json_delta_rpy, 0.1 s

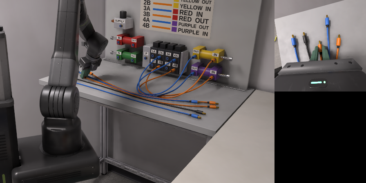R 283 495 15, -20 46 -86, 92 40 0, 13. Base. Camera -150 -1106 565, 39 85 -36, 91 -41 4

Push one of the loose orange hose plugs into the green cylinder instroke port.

{"arm": {"position": {"x": 0.1, "y": 0.7, "z": 0.9}, "grip": 0.00}}
